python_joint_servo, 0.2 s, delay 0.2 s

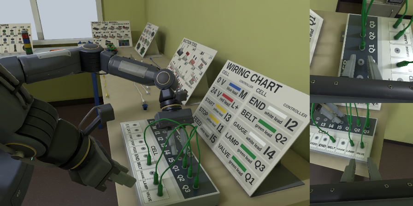R joints -1 17 0 140 16 -17 -41, 421 -167 925, 63 20 -75, 30 -95 0, 26. L joints 21 81 62 66 -50 57 -60, 602 -23 853, 0 -65 -76, -100 0 0, 25. Torso joints 508. Base. Camera 386 -538 1267, 23 88 -42, 97 -26 0
right.servo_j([-0.014, 0.294, 0.001, 2.451, 0.280, -0.296, -0.712])
right.gripper.move(0.026)
left.servo_j([0.365, 1.419, 1.086, 1.143, -0.878, 1.003, -1.051])
left.gripper.move(0.025)
torso.move(0.508)
base.move(0.000, 0.000, 0.000)

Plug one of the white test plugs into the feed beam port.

left.servo_j([0.435, 1.321, 1.123, 1.171, -0.823, 1.094, -1.090])
left.gripper.move(0.026)
